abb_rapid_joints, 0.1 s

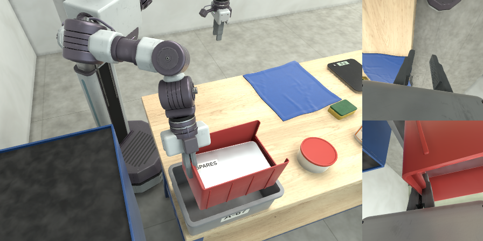R joints 126 34 -135 60 -71 10 -24, 674 -474 216, 37 -33 -87, 69 73 1, 2. L joints 138 31 -123 110 -72 36 22, 469 203 202, 0 0 -100, -64 77 0, 36. Torso joints 705. Camera 794 -774 804, -30 59 -75, 89 46 0
T_ROB_R: MoveAbsJ [126.0,34.0,-134.7,60.1,-70.8,10.1,-24.5], vmax, fine, tool0;
T_ROB_R: g_MoveTo 2.3;
T_ROB_L: MoveAbsJ [138.1,31.4,-122.8,109.5,-72.1,35.7,22.1], vmax, fine, tool0;
T_ROB_L: g_MoveTo 36.3;
Set_torso [704.7];

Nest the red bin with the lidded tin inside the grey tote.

T_ROB_R: MoveAbsJ [125.6,35.3,-133.9,61.7,-69.8,9.1,-23.4], vmax, fine, tool0;
T_ROB_R: g_MoveTo 0.0;
